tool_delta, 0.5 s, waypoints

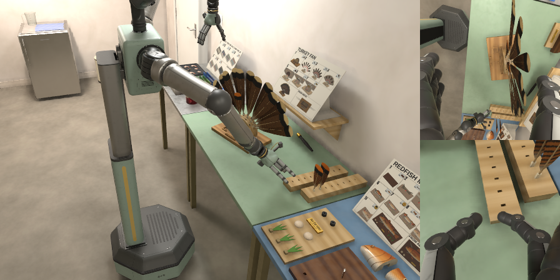R 373 1013 1319, 73 67 14, 23 -5 -97, 20, tips 0 -20 145, 23 100 131, 0 18 146, -23 103 129. L 21 558 1901, 0 100 -1, 88 0 47, 126, tips 0 76 145, 23 -74 147, 0 -74 147, -23 -74 147. Base. Camera 1120, 1 54 84, 100 -1 0

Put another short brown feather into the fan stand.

R497510506501500501501t500499500i500502498m500500500r500500500 L485500499500501500500 B519395498
